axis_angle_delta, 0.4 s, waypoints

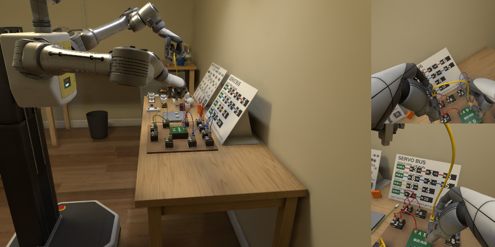R 592 4 975, 4 45 -89, 100 -6 2, 0, tips 18 40 122, 20 63 123, 7 48 68, -11 46 60. L 587 81 1138, 0 -10 -99, -100 -1 0, 0, tips 18 -40 122, 19 -63 123, 7 -49 67, -11 -46 60. Base. Camera 488 -1171 1285, 12 93 -35, 99 -12 1

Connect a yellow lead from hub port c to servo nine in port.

right position: -0.9 5.6 -2.9; rotation: -0.80 0.56 0.20 3.1; thumb: 0.3 2.6 -1.4; index: 0.4 -2.4 -1.5; middle: 0.0 0.0 0.0; ring: 0.0 0.0 0.0
left position: -2.7 10.4 -11.4; rotation: -0.99 0.01 0.15 16.8; gripper: 0.0; thumb: 0.2 -2.6 -1.3; index: 0.5 2.4 -1.5; middle: 0.0 0.0 0.0; ring: 0.0 0.1 0.0
base: 0.0 0.0 0.0
